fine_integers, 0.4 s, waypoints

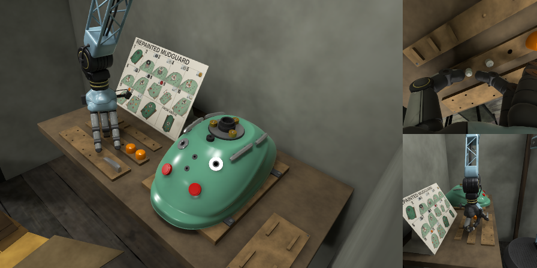R 580 309 21, -3 -5 -100, -49 -87 5, 20, tips 0 -23 158, 30 123 159, 0 21 160, -30 122 159. Base. Camera 148 -490 626, 64 52 -57, 66 -74 7
58005,30941,2090,29886,-7897,-211,2003,0,-2267,15777,3034,12252,15898,0,2066,16011,-3034,12207,15937,0,0,0

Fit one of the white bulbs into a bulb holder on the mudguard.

58040,30934,2139,29893,-7897,-186,1019,0,-1767,15777,3034,12452,15698,0,1566,16011,-3034,12569,15582,-1,0,-1
